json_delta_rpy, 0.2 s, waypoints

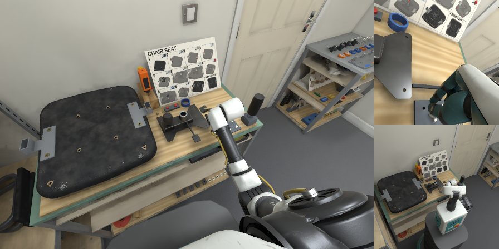R 493 -350 74, 0 -1 -100, 91 -41 1, 0, tips 15 40 124, 17 51 125, 7 44 70, -9 40 63, -21 39 56. Base. Head -20 50. Camera 72 -30 677, 59 -22 -78, -34 -94 0

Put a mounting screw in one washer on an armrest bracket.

{"arm": {"position": {"x": 0.2, "y": -0.6, "z": -0.8}, "grip": 0.34, "thumb": {"thumb_x": -1.0, "thumb_y": -30.0, "thumb_z": 3.0}, "index": {"index_x": 0.0, "index_y": 36.0, "index_z": 3.0}, "middle": {"middle_x": -2.0, "middle_y": 17.0, "middle_z": 42.0}, "ring": {"ring_x": -1.0, "ring_y": 0.0, "ring_z": 1.0}, "little": {"little_x": 0.2, "little_y": 0.0, "little_z": 0.4}}}
